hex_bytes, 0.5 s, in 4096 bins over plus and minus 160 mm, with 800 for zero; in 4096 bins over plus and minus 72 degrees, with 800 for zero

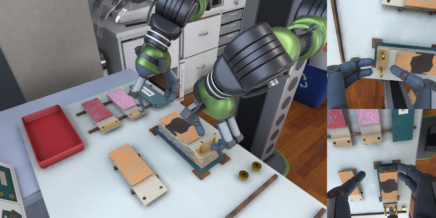R -31 344 497, 1 100 0, 81 0 59, 72, tips 0 -45 145, 12 44 147, -12 44 147. L 90 367 366, 1 100 -1, -60 1 80, 34, tips 0 26 130, 12 -25 130, -12 -25 130. Base. Camera 446, -2 60 80, 100 3 0

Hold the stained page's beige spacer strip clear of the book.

8008008008008008006E080080080080080080080080080080D7FF89D8148067FFBA4800800800800800800800800800800800800
